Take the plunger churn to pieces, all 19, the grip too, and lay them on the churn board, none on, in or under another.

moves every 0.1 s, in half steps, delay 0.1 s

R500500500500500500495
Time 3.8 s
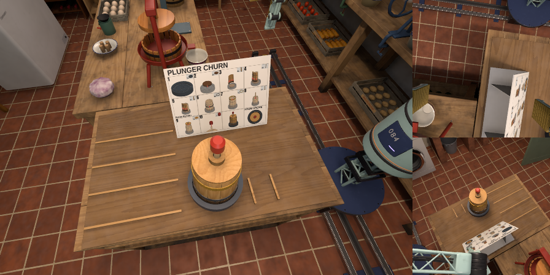C559 R546594435500600500515500401176e647464394

R495498486
R489496464500500500487
R481494437
R475494418500500500491
R471494405
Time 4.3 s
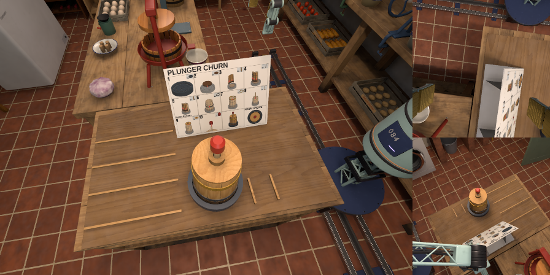C559 R543593425500600500515500401160e646464390

R471494402500500500490
R471492402
R470492403497500500490
R470492403
R471494402497500500491
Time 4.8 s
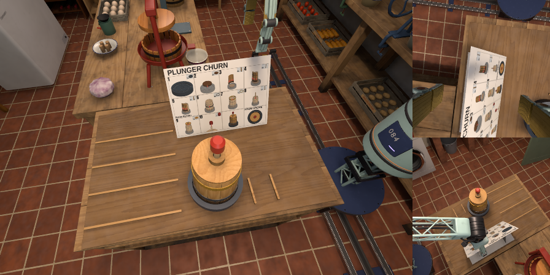C559 R535591399501600501515501401136e643463378

R471494402
R473496404497498503490
R473496404
R474494402497500500491
R471494402
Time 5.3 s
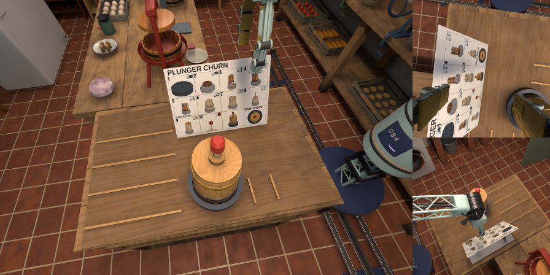C559 R528590376500600501516501401119e639465367

R471496405497500500491
R471492405
R471492405497500503490
R471492402
R471492402497500500490
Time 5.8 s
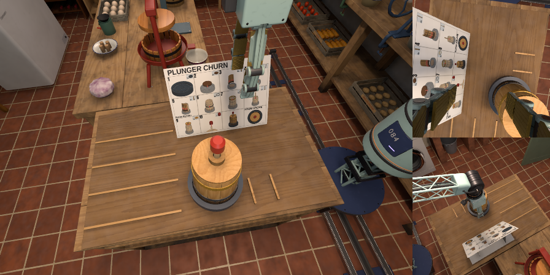C559 R520588347501600501515501401093e633469355

R470494403
R470496406497500500495
R473494416
R481498434
R488500460
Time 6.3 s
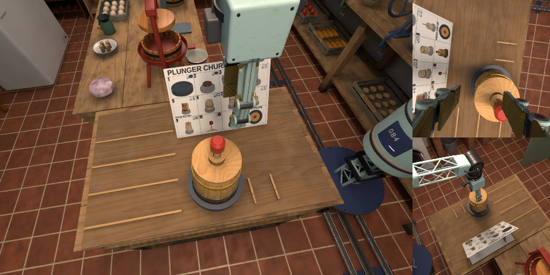C559 R512586322501600501515501401080e626476343

hold
R497500500
hold
R500500500
R493504490
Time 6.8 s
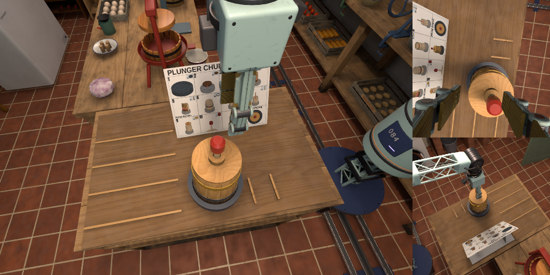C559 R511586319501600500515500401080e624478340

R480514475
R467532460
R460546452
R467558460
R481570476
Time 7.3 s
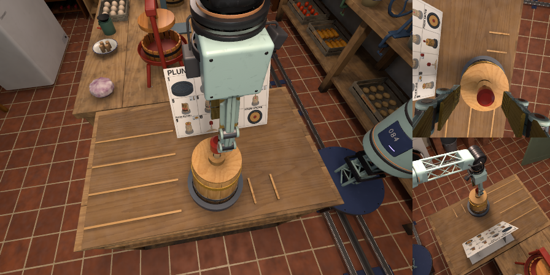C559 R504593310502600500515500401080e617485336

R495564491
R500550500
R501530501
hold
hold
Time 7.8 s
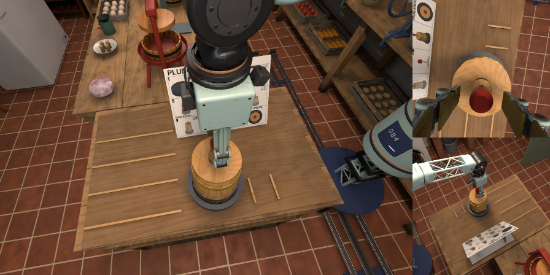C559 R503606309502600500515500401080e613490334

hold
R499500501499500501460
R499500501499500501460
R500500500500500500460
hold
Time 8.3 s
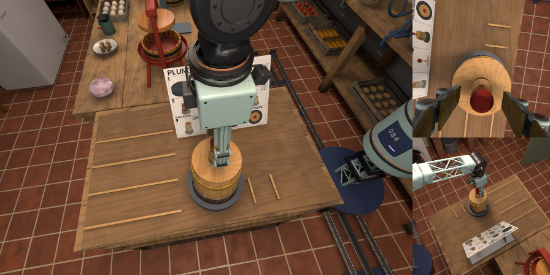C559 R503606309500600499515499401075e613489334

R500502500500500500460
R500500500500500500460
R500500500500500500460
hold
hold
hold
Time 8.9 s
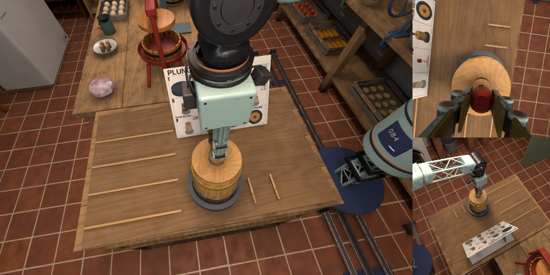C559 R503606309500600500515500401036e613489334

R500494500
R500488500
R500480500
R499478499
R499476499
R500476500
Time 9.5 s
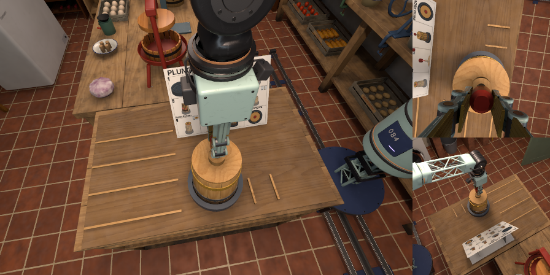C559 R503603309500600500515500401036e614488334

R500480500
R499486501
R499492501
hold
hold
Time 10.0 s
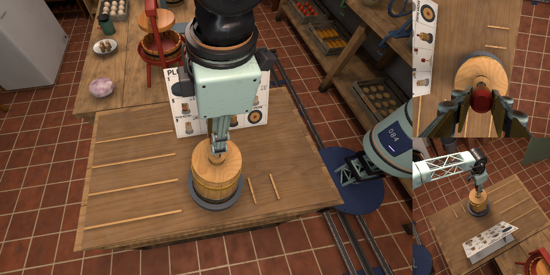C559 R502598309501600500515500401036e615488334

hold
hold
R500492500
R500482500
R500474500
R500470500
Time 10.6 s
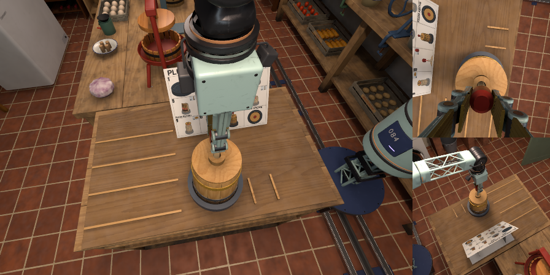C559 R502596309500600500515500401036e615487335

R500474500
R500478500
R500488500
hold
hold
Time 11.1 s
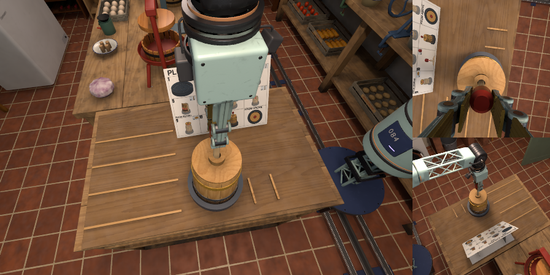C559 R502591309500600500515500401036e616486335

hold
R500484500
R500468500
R503450500
R500442500
R500438500
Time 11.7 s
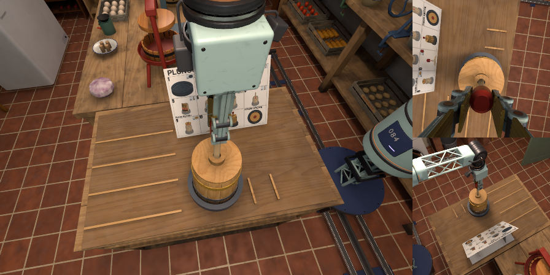C559 R503585309500600500515500401036e617485335

R499440499
R499448499
R499458501
R499472501
R500480500
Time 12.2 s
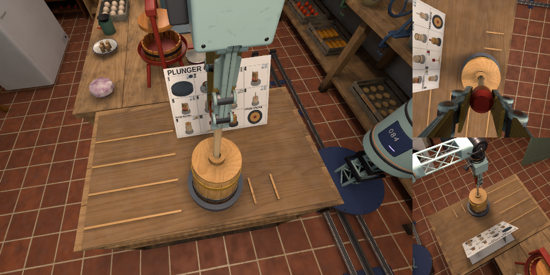C559 R502570309500600500515500401036e618485335

R501482499
R500482500
R500482500
R500484500
R500484500
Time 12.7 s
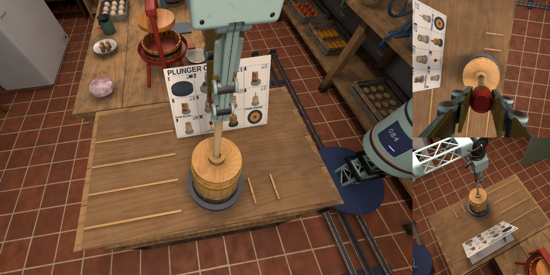C559 R502565309500600500515500401036e617485335

R500482500
R500480500
R500480500
R500482500
R500482500
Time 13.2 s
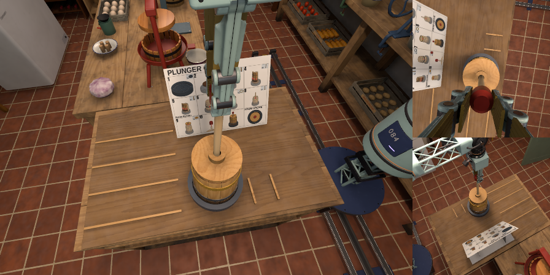C559 R502560309500600500515500401036e617485335

R500482500
R500486500
hold
hold
hold
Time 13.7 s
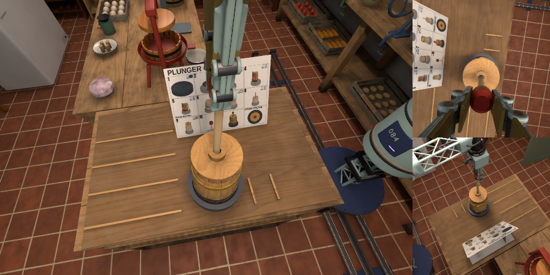C559 R502557309500600500515500401036e617486335

hold
R501482501
R501464501
R501444501501498501500
R497438503501496501500
R488448511505486503500
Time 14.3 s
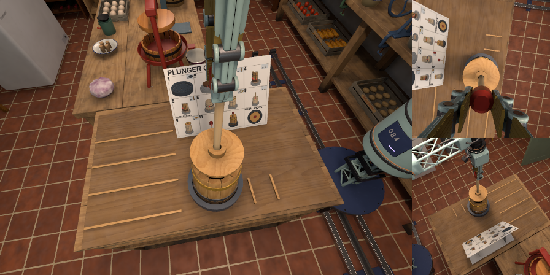C559 R502550309500600500515500401036e616486335

R480468520507478505500
R478488523508476506500
R476496524509476508500
R478500523509476508500
R479500522508476509500
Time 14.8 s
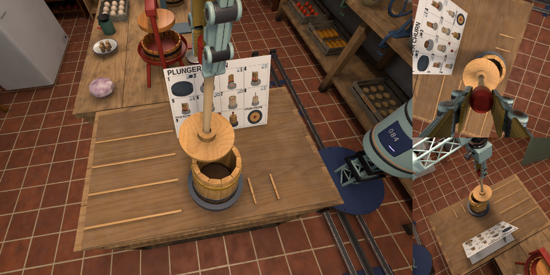C559 R498542314495600504533506406036e613489335

R479500522509476510500
R479500522509476510500
R479502522508476509500
R480502523508476509500
R480502520508476509500
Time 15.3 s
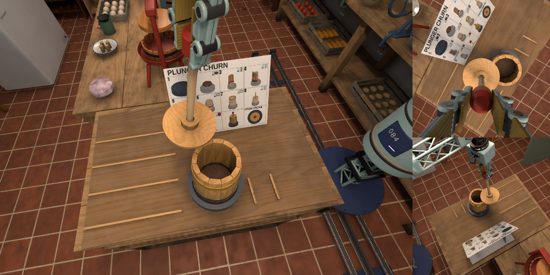C559 R492543319488599509551514415036e616486336

R481504517508476509500
R478508517509476508500
R478512517509476508500
R476518516510476505500
R479522516510476505500
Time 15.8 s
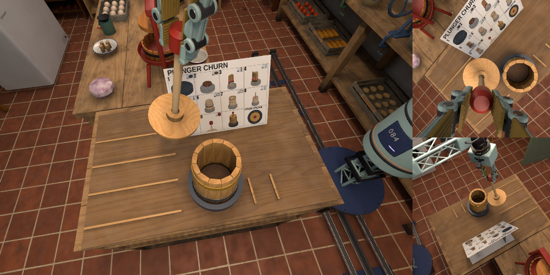C559 R487546324480597513568523430036e618484338

R478526512511476503500
R480530507513478502500
R479540503513478499500
R480550502513478496500
R480556499514480495500
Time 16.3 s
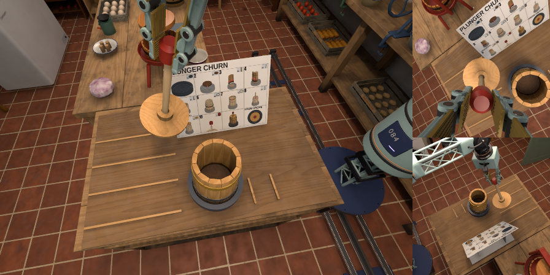C559 R480555328476595517583530452036e616486337

R479560495516480494500
R479564492516480494500
R482564492515480492500
R483562493515480492500
R481562493516480494500
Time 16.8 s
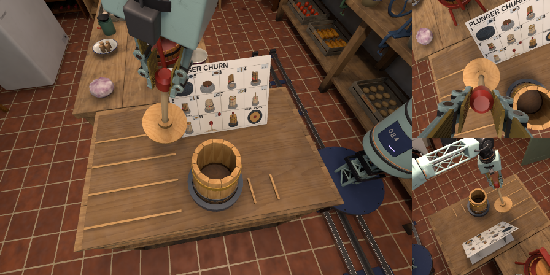C559 R475570327479595524591528471036e608496332

R481564493516480494500
R481562493516480494500
R481562493516480494500
R481562493516480494500
R479562492516480494500
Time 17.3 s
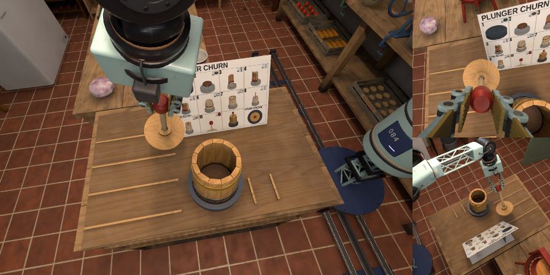C559 R470589325481593533597522494036e600507327

R481562493517480492500
R481564493517480492500
R481562493516482494500
R485552495513484496500
R489538497511488498500
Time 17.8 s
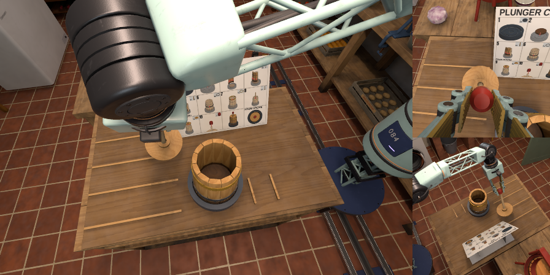C559 R464606323482589542598513514036e592521321

R495516497507492499500
hold
hold
hold
hold
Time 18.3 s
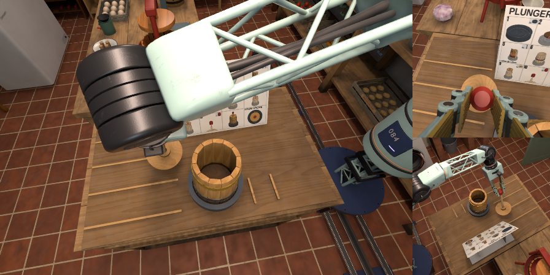C559 R462612322481587545597510521036e591525319

hold
hold
R491490511
R482484524501500501500
R475484544501502504500
R474490555500502506500
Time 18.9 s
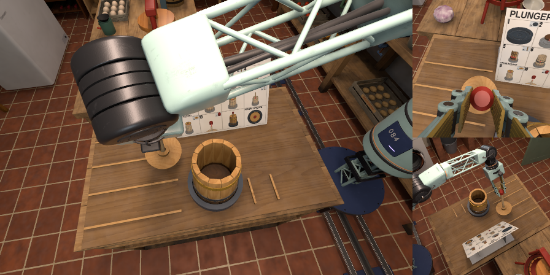C559 R461610325481588545597510521035e590526320

R475494560501502507500
R477498564501504507500
R481498566500504508500
R479498567500504508500
R481498566500504508500
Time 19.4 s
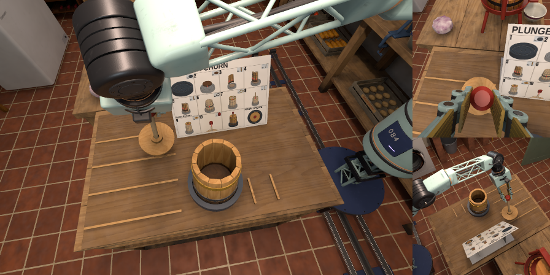C559 R455609339480587544597514518035e587527329

R480506558
R489516542501502504500
R493522519
R500522506
R500520497503500503500
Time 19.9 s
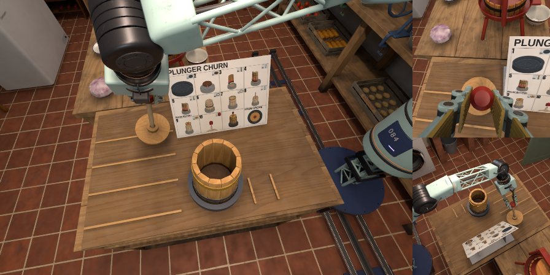C559 R451612354477587544597518515035e586526337

R504516486503500503500
R506510473504500502500
R506504465505500503500
R505506461
R506508459503502503500
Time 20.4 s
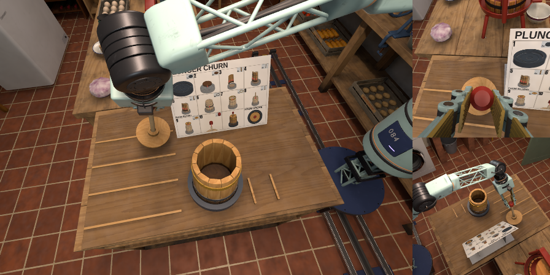C559 R451617351476586546597519515035e587526333

R506510459
R508512458500500503500
R508516455
R509520457498500504500
R509522459
